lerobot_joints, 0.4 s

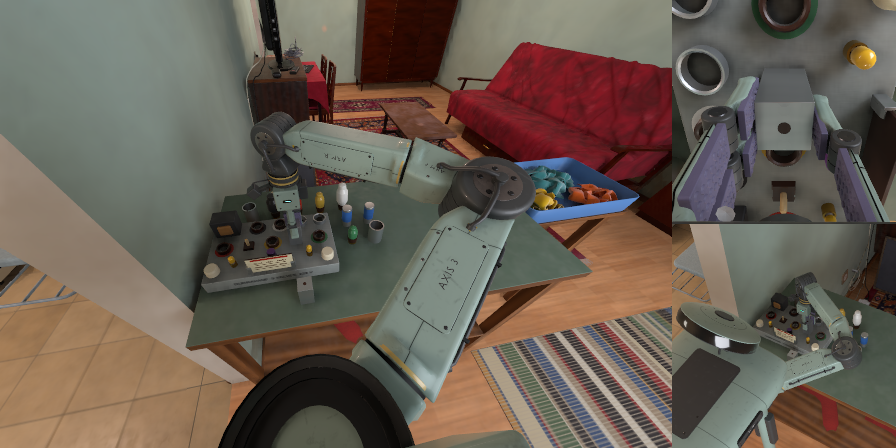R joints 56 106 -81 113 -72 92 -32, 663 21 100, 0 0 -100, -100 0 0, 34. Torso joints 618. Base. Camera 236 -15 529, 69 -13 -71, -18 -98 0
{"j1.pos": 56.1, "j2.pos": 106.2, "j3.pos": -80.7, "j4.pos": 112.9, "j5.pos": -71.6, "j6.pos": 92.2, "j7.pos": -31.8, "grip.pos": 28, "t1.pos": 618.0, "forward.pos": 0.0, "left.pos": 0.0, "turn_left.pos": 0.0}

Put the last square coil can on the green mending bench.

{"j1.pos": 56.1, "j2.pos": 109.0, "j3.pos": -76.6, "j4.pos": 110.0, "j5.pos": -67.6, "j6.pos": 95.6, "j7.pos": -33.0, "grip.pos": 24, "t1.pos": 618.0, "forward.pos": -0.2, "left.pos": 0.2, "turn_left.pos": 0.0}
